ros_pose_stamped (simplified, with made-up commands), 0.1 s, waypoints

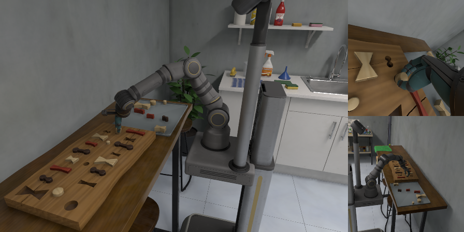R 498 173 59, 11 6 -99, 50 -86 1, 19, tips 13 25 104, 20 56 104, 5 56 104. Base. Camera -4 1012 580, 24 -87 -43, -96 -27 1
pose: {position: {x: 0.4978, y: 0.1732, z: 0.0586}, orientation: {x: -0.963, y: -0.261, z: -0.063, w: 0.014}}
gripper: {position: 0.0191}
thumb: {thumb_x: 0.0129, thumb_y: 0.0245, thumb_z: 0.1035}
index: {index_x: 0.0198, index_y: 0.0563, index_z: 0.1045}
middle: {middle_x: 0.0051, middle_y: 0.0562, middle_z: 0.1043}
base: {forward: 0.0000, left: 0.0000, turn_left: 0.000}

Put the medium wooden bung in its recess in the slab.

pose: {position: {x: 0.5000, y: 0.1747, z: 0.0551}, orientation: {x: -0.965, y: -0.261, z: 0.004, w: -0.003}}
gripper: {position: 0.0053}
thumb: {thumb_x: 0.0141, thumb_y: 0.0362, thumb_z: 0.1002}
index: {index_x: 0.0189, index_y: 0.0496, index_z: 0.1026}
middle: {middle_x: 0.0050, middle_y: 0.0500, middle_z: 0.1023}
base: {forward: 0.0000, left: -0.0006, turn_left: 0.000}
